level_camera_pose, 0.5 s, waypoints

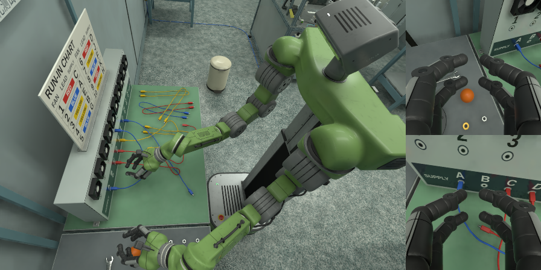R -207 805 350, -76 63 -16, -24 -4 97, 15, tips 18 -15 147, 18 15 147, -18 16 146, -18 -16 147. L -151 723 73, -80 56 23, 27 0 96, 15, tips 18 16 146, 18 -16 147, -18 -16 147, -18 16 146. Base. Camera 941, 9 82 56, 99 -11 0
R448701337424563484476496597015t500500500i500500500m500500500r500500500 L462681268420556523527500596015t500500500i500500500m500500500r500500500 B500500500

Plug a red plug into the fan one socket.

R448710342454573449425499566015 L462681268420556522527500596015t500500501m500499500r500500501
